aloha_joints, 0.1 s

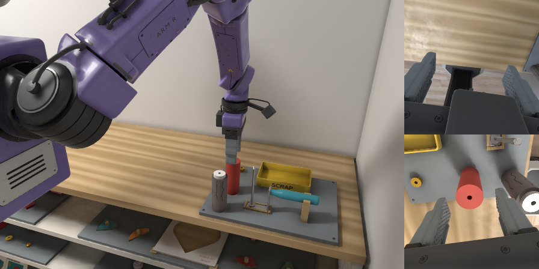R joints 139 26 3 99 -20 -49 -77, 505 -345 125, 0 0 -100, -99 -17 0, 63. L joints 129 -13 31 37 21 -113 66, 599 15 380, 0 0 -100, 0 -100 0, 94. Torso joints 805. Base. Camera -238 -583 537, 83 37 -42, 40 -92 -1
[2.251, -0.220, 0.545, 0.648, 0.359, -1.976, 1.150, 1.00, 2.422, 0.454, 0.052, 1.734, -0.350, -0.857, -1.339, 0.66, 0.805, 0.000, 0.000, 0.000]

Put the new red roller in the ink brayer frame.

[2.252, -0.221, 0.546, 0.648, 0.359, -1.976, 1.151, 1.00, 2.422, 0.454, 0.050, 1.738, -0.353, -0.850, -1.339, 0.66, 0.805, 0.000, 0.000, 0.000]
